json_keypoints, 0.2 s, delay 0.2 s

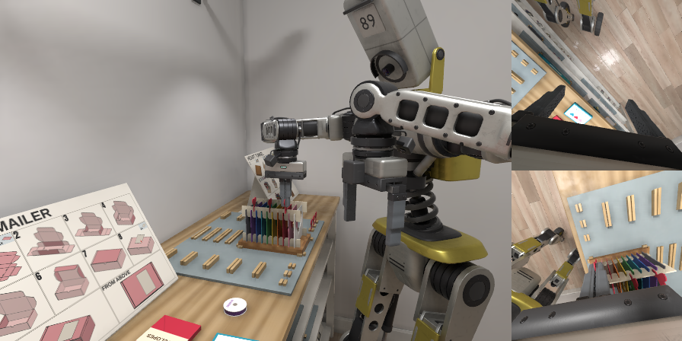R 329 -137 192, 1 0 -100, 81 -59 0, 1. L 320 240 252, 0 0 -100, 0 100 0, 110. Base. Camera 639 680 441, -26 -95 -17, -96 27 -2
{"right": {"points": [328.8, -136.9, 312.2, 320.9, -130.5, 192.2, 337.8, -142.7, 192.2]}, "left": {"points": [319.6, 240.5, 371.6, 319.7, 305.4, 251.5, 319.7, 175.4, 251.7]}, "base": [0.0, 0.0, 0.000]}

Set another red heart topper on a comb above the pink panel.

{"right": {"points": [307.6, -188.5, 319.6, 299.6, -182.8, 199.6, 315.9, -194.5, 199.6]}, "left": {"points": [319.6, 240.3, 372.0, 319.7, 305.2, 251.9, 319.8, 175.2, 252.0]}}
